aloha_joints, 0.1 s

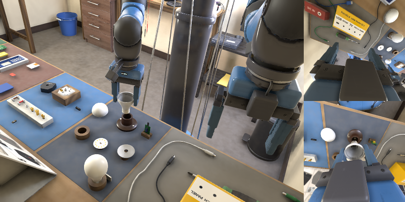R joints -18 -6 105 0 -99 -168, 382 -117 116, 0 0 -100, -10 100 0, 57. L joints -3 32 82 0 -115 3, 609 192 282, 0 0 -100, 0 -100 0, 94. Torso joints 830. Base. Camera 949 105 570, -78 -19 -60, -30 95 9
[-0.044, 0.565, 1.438, 0.000, -2.003, 0.044, 1.00, -0.312, -0.107, 1.830, 0.005, -1.722, -2.927, 0.60, 0.830, 0.000, 0.000, 0.000]

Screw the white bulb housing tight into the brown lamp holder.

[-0.044, 0.565, 1.439, 0.000, -2.004, 0.044, 1.00, -0.318, -0.110, 1.825, 0.005, -1.714, -2.921, 0.54, 0.830, 0.000, 0.000, 0.000]
